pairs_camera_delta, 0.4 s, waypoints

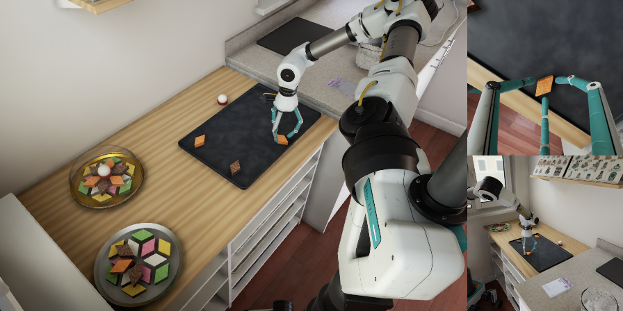R 181 -80 1257, -1 67 74, 55 -62 56, 50, tips 0 -31 200, 27 16 200, -27 16 199. Base. Camera 915, 0 -67 -74

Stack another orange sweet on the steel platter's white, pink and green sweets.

position x=+1 y=+9 z=+11 grip=+1 thumb thumb_x=+0 thumb_y=+0 thumb_z=+0 index index_x=+0 index_y=+0 index_z=+0 middle middle_x=+0 middle_y=+0 middle_z=+0 | base forward=+0 left=+0 turn_left=+0.0
